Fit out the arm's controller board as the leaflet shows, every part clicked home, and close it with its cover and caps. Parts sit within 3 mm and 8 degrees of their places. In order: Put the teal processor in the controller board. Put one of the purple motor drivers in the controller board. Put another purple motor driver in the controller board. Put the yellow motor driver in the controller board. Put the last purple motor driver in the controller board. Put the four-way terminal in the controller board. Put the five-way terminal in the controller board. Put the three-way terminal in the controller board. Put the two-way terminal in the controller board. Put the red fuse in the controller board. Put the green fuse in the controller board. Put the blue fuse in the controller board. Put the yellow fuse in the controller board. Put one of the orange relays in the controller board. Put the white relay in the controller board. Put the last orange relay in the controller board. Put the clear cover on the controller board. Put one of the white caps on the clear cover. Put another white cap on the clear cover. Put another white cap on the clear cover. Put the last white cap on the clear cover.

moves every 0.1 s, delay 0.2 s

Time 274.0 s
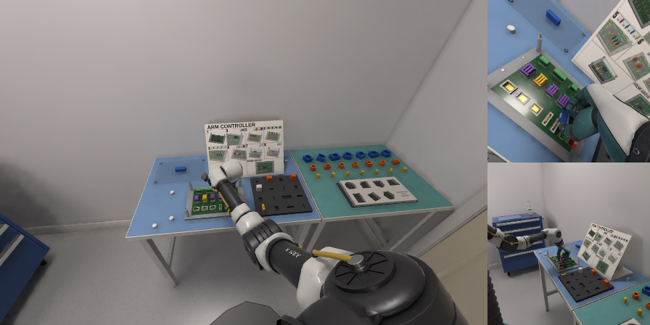C540 R481677392500596473476526593016t515525624i515568626m506543574r490540566l479539560e515617307 E464540

R500500499
R500501500
R500501500501500500500
R500501500
R500502499
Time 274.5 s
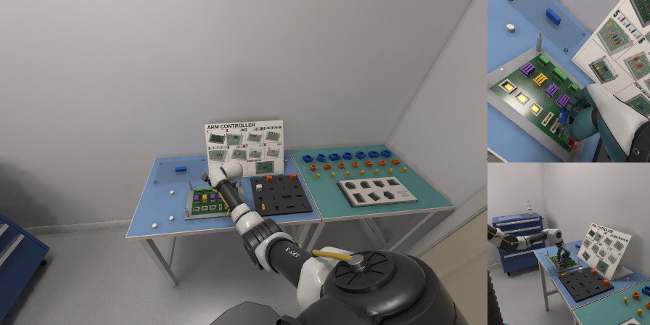C540 R481678392500596473476526594016t515525624i515568626m506543574r490540566l479539560e515617307 E464540

R500503500
R500503500
R501502499
R501502498
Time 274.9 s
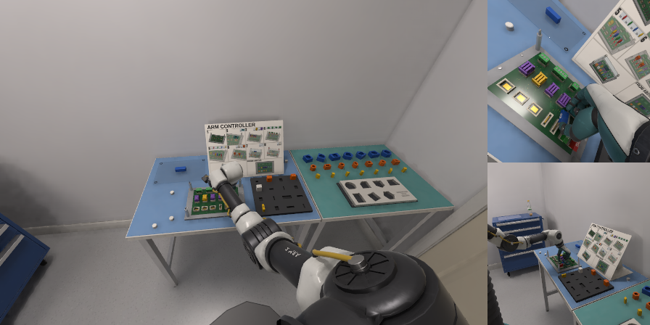C540 R481679393500596473476526594016t515525624i515568626m506543574r490540566l479539560e514617307 E464540

R501503497
R500502497
R500501498
hold
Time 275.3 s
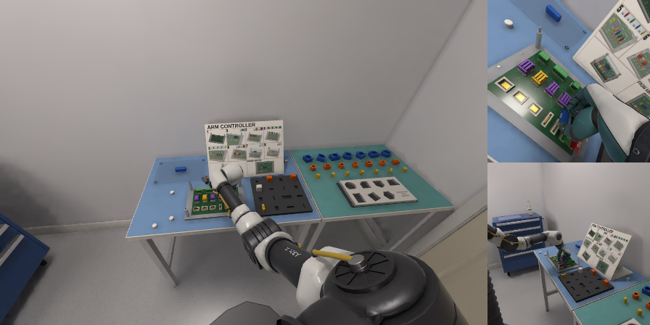C540 R482681392500596473476526594016t515525624i515568626m506543574r490540566l479539560e514617307 E464540

hold
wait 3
R499498499498500499500i499500499
R499498499497500499500
R498499499
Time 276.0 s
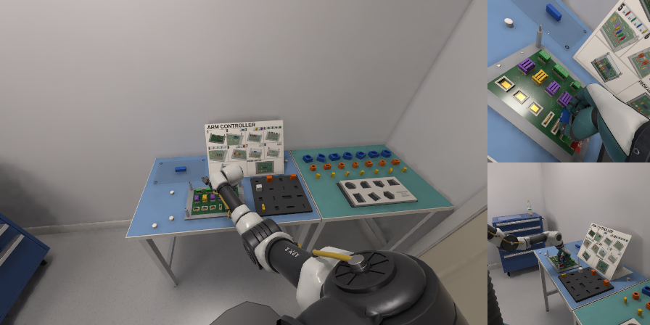C540 R482682392500596473476526594016t515525624i515568626m506543574r490540566l479539560e514617307 E464540

hold
R499499498t500502500i501500500
Rt501507499i501496500m500500498r500500498l500500498
R500500499t501505499i501497500m500500497r500500497
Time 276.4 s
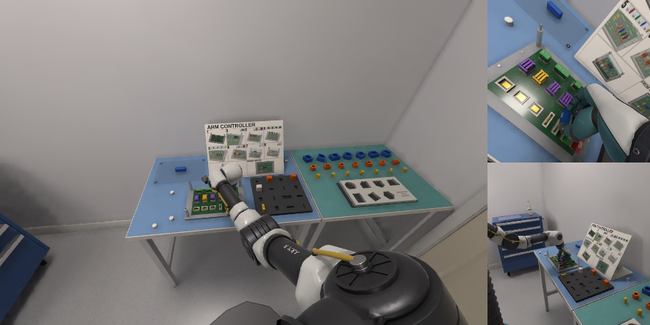C540 R481682392501596471477529593016t515525624i515568625m506544574r490540566l479539560e513615309 E464540

R500498499t500505499i500496500m500500497l500500497
Rm500500497r500500497
Rt500506499i501496499m500500497r500500497l500500498
Ri501495499m500500497l500501498
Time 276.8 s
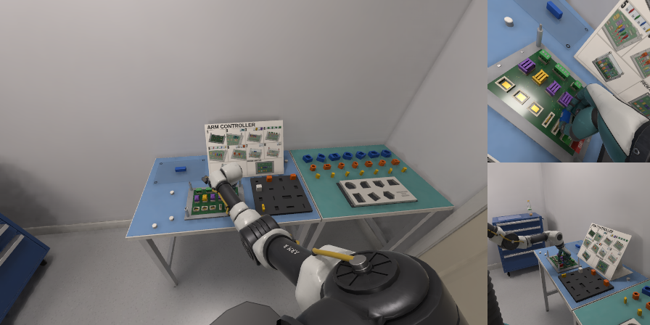C540 R481682392500596471477528593013t515527624i515567625m507544571r490540563l479539557e513615309 E464540

hold
Rm500500498r500501498l500501498
Ri500496499
Rr500501499
hold
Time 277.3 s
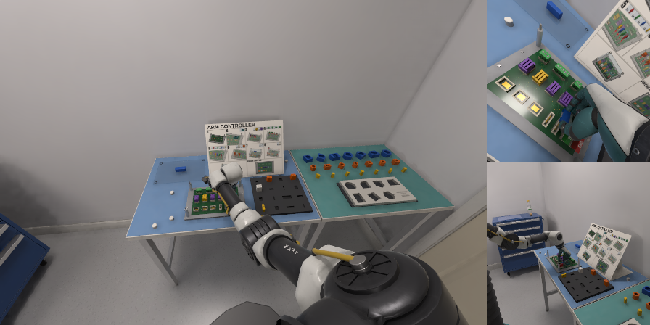C540 R481682392500596471477528593013t515527624i515566625m507544567r490541560l478541554e513615309 E464540

Ri501495499
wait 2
R499498498
hold
R499497497
Rt500507499i501494499m500501499r500501499
R500496497t500505499i501495499
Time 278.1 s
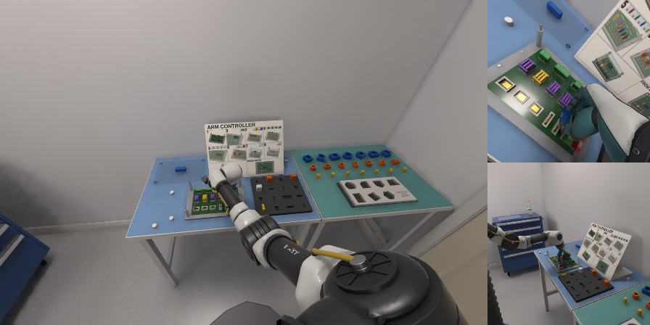C540 R481682392500596471477528593013t515527624i515566625m507544567r490541559l478541554e513616309 E464540

R500495498m500500499
R500495498
R500495498
R500494498
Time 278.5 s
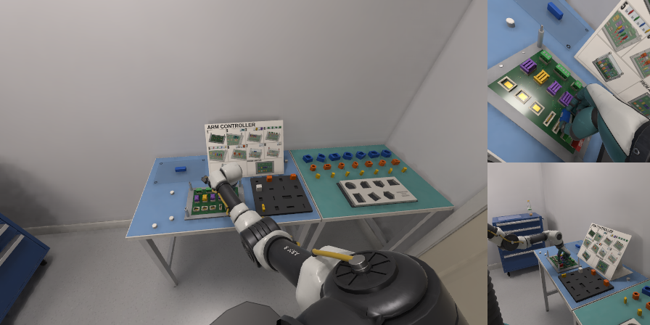C540 R481681392500596471477528593013t515528624i516567625m507545566r490542558l478541553e514616308 E464540

R500493498
R500493498
R500493499
R500491499
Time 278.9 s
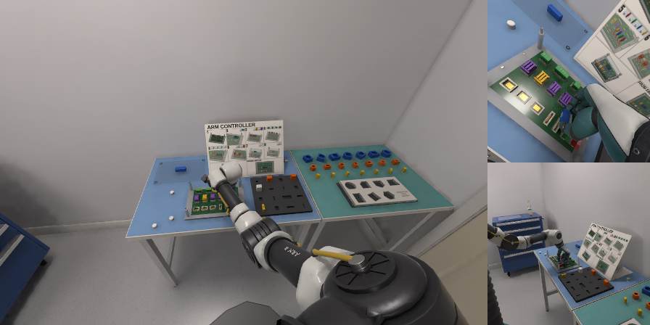C540 R481679391500596471477528593013t515528624i516566625m507544566r490542558l478541553e514617308 E464540

R500490499
R500491499
R500492499
R500492499
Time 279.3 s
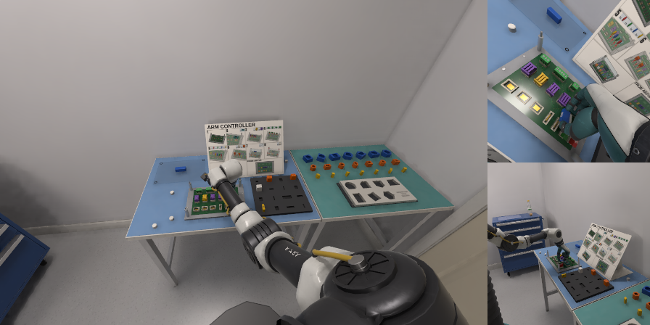C540 R481677391500596471477528593013t515528624i516567625m507544566r490542558l478541553e514617307 E464540

R501494499
Rt500505499i499497499
R500497499t500505499i500497499l500500499
R500498499t499500501i499500501m499500509r500498508l501498506
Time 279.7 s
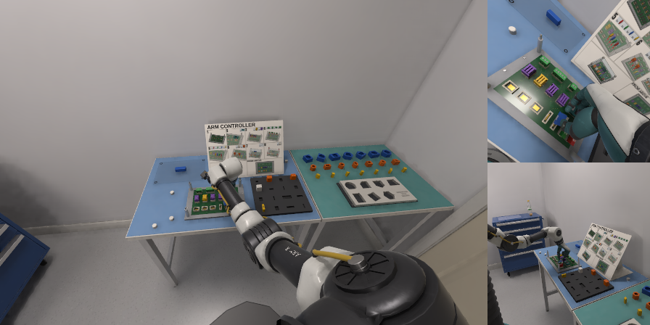C540 R481674391501596471477529593007t515531623i516562624m507544566r490542558l478541553e515617307 E464540

Rt500500502
Rt500500501i500500501m500500507
Rt500504500i500497500m500500502l500500502
Rt500505500i500496500
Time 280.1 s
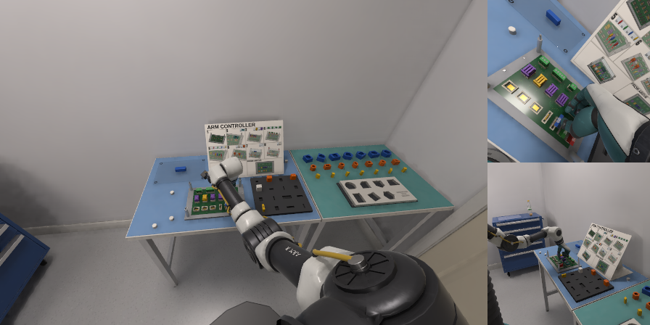C540 R482674391501596471477529593004t515533624i516562625m506543572r490540564l479539558e515617308 E464540

Ri500496500
Rt500504500i500496500
Rt500504500i501496500
Rt500501500i500499500
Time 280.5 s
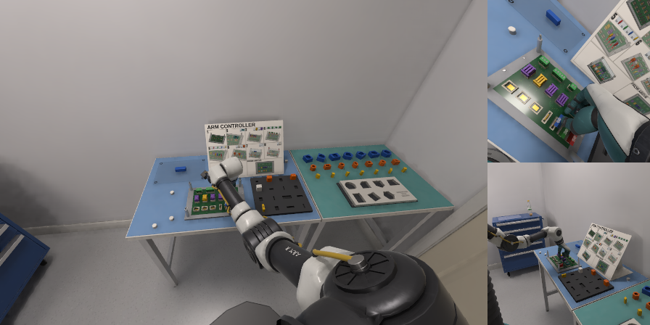C540 R482674391500596471477529593000t515538624i516558625m506543574r490540566l479539560e515617308 E464540

R499498498t500483500i499514500
R499498498501500498500
R499498497502500496500
R498498497504501495500
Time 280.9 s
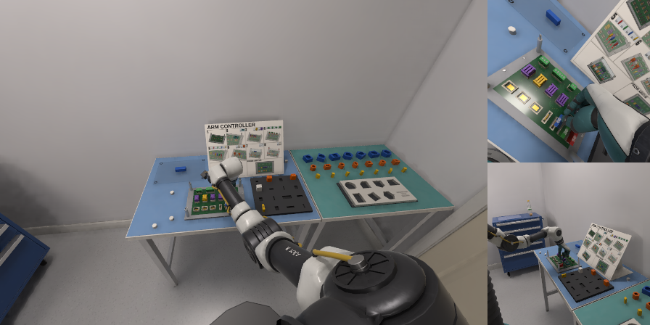C540 R482674391500596471477529593000t515537625i516558625m506543574r490540566l479539560e515617308 E464540

R497498496505501493500
R496498495506501491500i500501500
R496498495507501490500
R496498495507501490500
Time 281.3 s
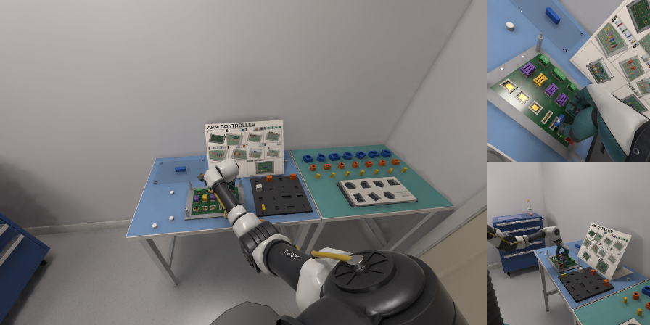C540 R481674391507597475479526594018t515523624i515570625m506544574r490540566l479539560e512618305 E464540

R497498495507501489500
R497499495507501489500
R497499495508501489500
R497499495508501489500
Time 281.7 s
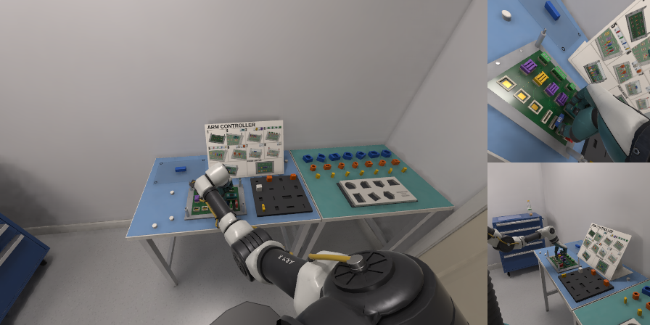C540 R480674390521597484484520597019t515523624i515570625m506544574r490540566l479539560e508619301 E464540

R497499495507501489500
R496499494507501489500
R496500495507501489500
R496502495507501489500
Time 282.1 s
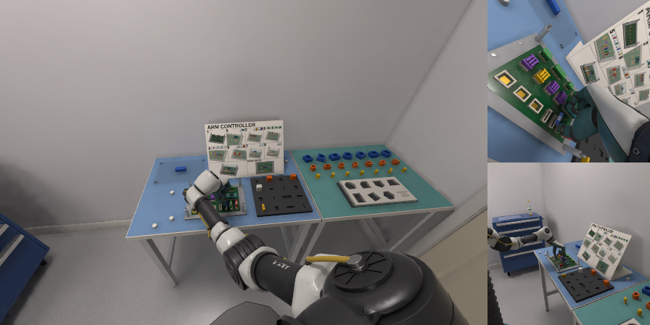C540 R480674389535593493488512599019t515523624i515570625m506544574r490540566l479539560e503620297 E464540

R497502496507501490500
R496501495507500490500
R497501495507500491500
R498501496506501492500
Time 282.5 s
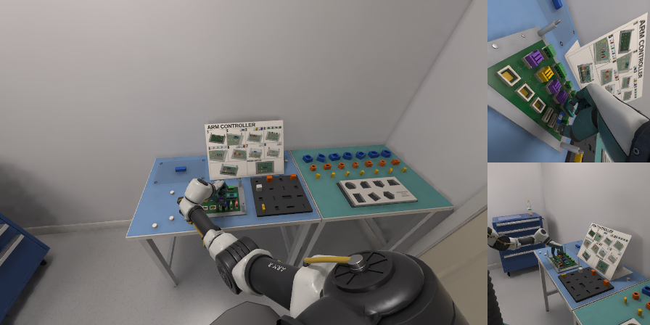C540 R479675388549587501491504599019t515523624i515570625m506544574r490540566l479539560e499619295 E464540

R498501497504501494500
R498500498
R499499498501500499500
hold
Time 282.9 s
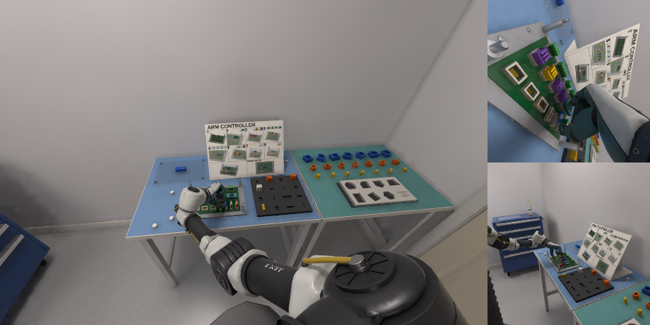C540 R478676387559581507491497600019t515523624i515570625m506544574r490540566l479539560e496617295 E464540

hold
hold
R501499499
R501499500
R502500500
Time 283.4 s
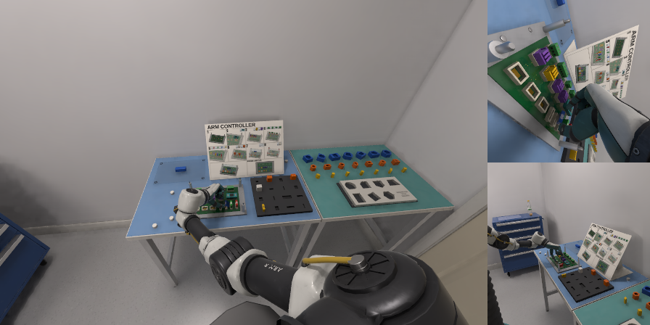C540 R478676387559580508491496600019t515523624i515570625m506544574r490540566l479539560e496617295 E464540

R503501500
R503502500
R503502500501500499500
R503502500
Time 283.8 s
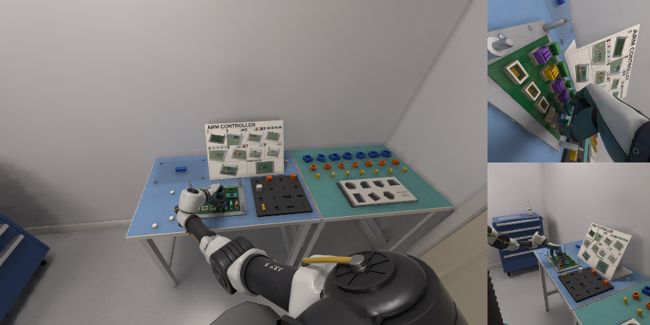C540 R479677387559580508491496600019t515523624i515570625m506544574r490540566l479539560e496617295 E464540

R503502499
R503502499
R503502499
R504503499
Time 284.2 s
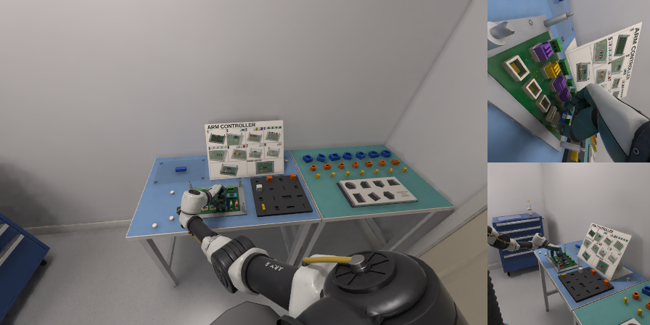C540 R480678387560579508491496600019t515523624i515570625m506544574r490540566l479539560e497617296 E464540

R503502499
R502501499
R501500499
hold
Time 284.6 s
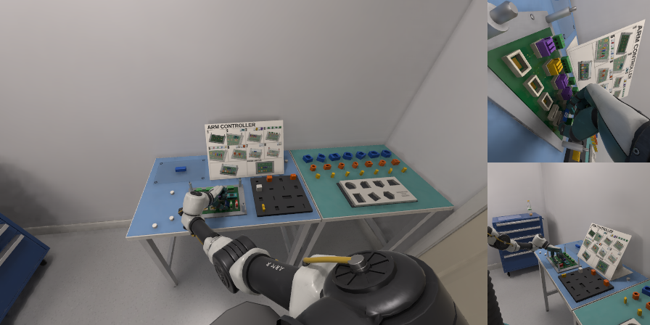C540 R482680387560579508491496600019t515523624i515570625m506544574r490540566l479539560e498618296 E464540

hold
hold
R500498500
R499498500
R499498500
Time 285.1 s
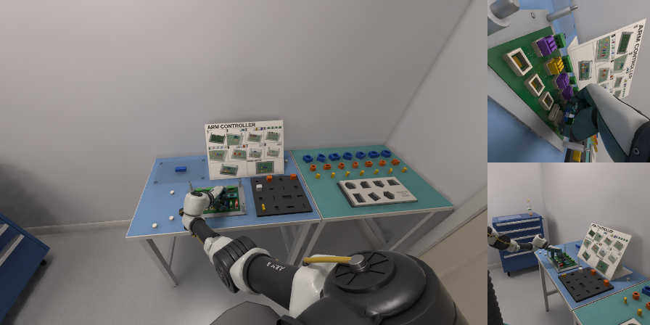C540 R482681387560579508491496600019t515523624i515570625m506544574r490540566l479539560e498618296 E464540

hold
hold
Rt500505500i500495500
hold
Rt500505500
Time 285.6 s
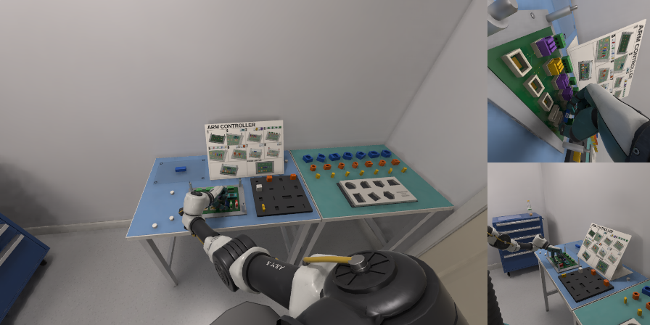C540 R482681388560579509491496600019t515523624i515570625m506544574r490540566l479539560e498617297 E464540

Rt500500499i500495500
Rt500505499i500496499
Rt501513497i501489497m500500498r500500497l500501498
Rt502521495i503483494m500500497l501500497
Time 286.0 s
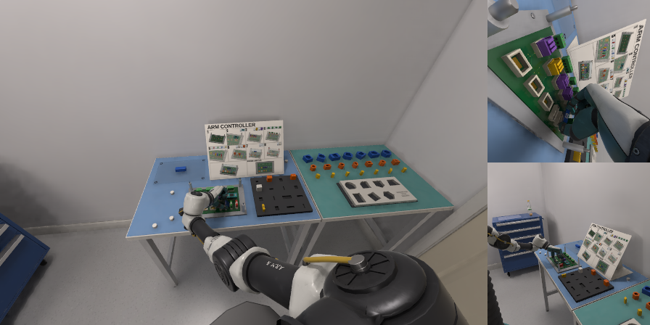C540 R482681388560579508491496600015t515525624i515566626m506543574r490540566l479539560e498617297 E464540

Rt502522494i503483494m500500497r500500497l501500497
Rt502523493i502483494m500500497r500500497l501500497
Rm500500497r500500497
Rm500500497r500500497l500500498
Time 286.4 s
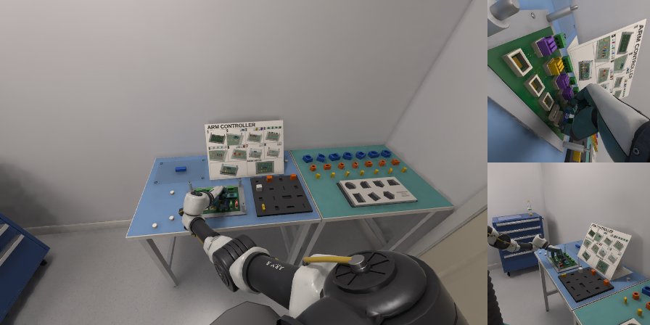C540 R482681388560579508492496600013t515526624i516563625m506544571r490540563l480539557e498617297 E464540

R500497500t502522494m500500497r500500497l500500498
R499496500
R499494500m500500497r500501497l500501498
R498493500
R498493498t502519495i503486496m500500497l500501498
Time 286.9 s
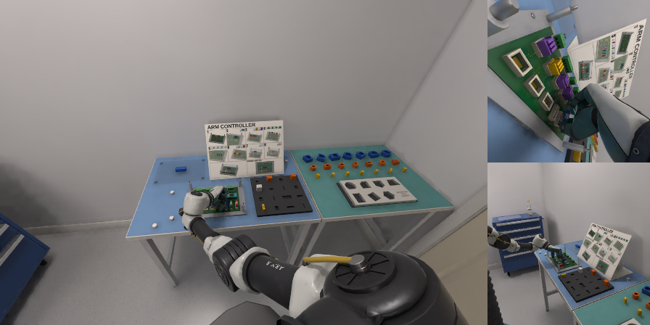C540 R482681388560579508492496600013t515526625i515563625m506544567r490540559l479539554e498617297 E464540

R498493497t501512497i501491498r500501499
R498492497t501509497i501492498m500501498l500501499
R498492498t501509498r499501499
R498492498m500501499r499501499
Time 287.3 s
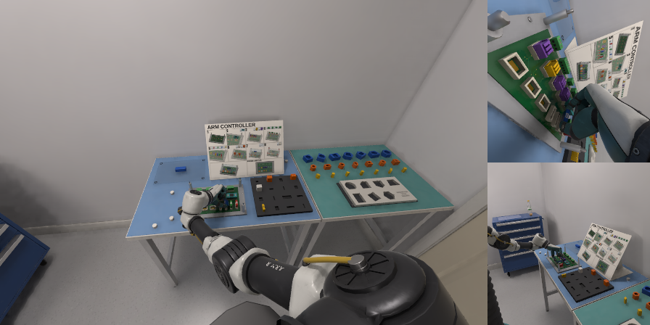C540 R481679388560579509491496600012t515527624i516565625m506544564r490541557l479541552e498618296 E464540

R498494499r499501499l500501500
R498494499
R498495499
R498495499
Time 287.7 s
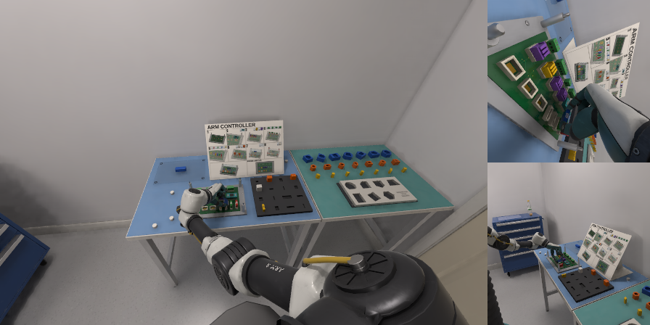C540 R480676387560579509491496600013t515527624i515565625m506545563r490542556l478541551e497618295 E464540

hold
hold
hold
R500498499500500501500
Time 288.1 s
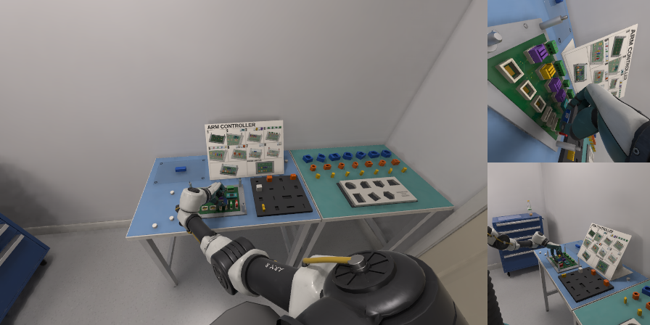C540 R480675388560579509491496600013t515527624i515565625m506545563r490542556l478542551e497618295 E464540

R500497499
R501496500500500502500
R501495500500500503500
R502493500499500504500
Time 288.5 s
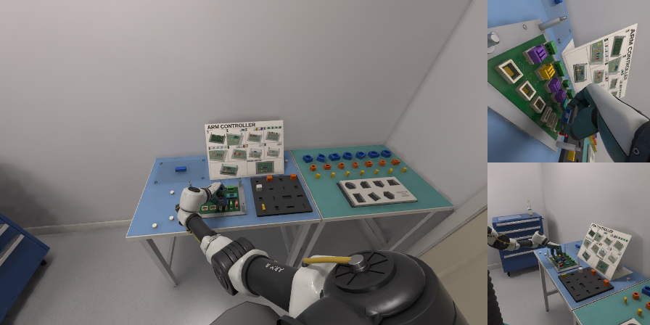C540 R480675388559580508491496600013t515527624i515565625m506545563r490542556l478542551e497618295 E464540

R502492500499500506500
R503491501499500507500
R503490502499500508500
R504489502499500509500
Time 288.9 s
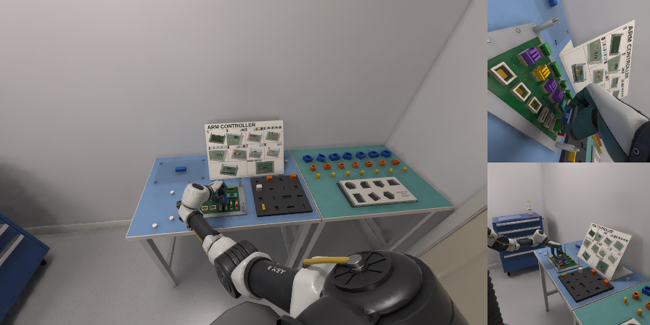C540 R480673388553584508492496600013t515527624i515565625m506545563r490542556l478542551e499620294 E464540

R506488503499500510500
R510490504499500511500
R513492505499499512500t500509498r500501500
R517494506499499512500
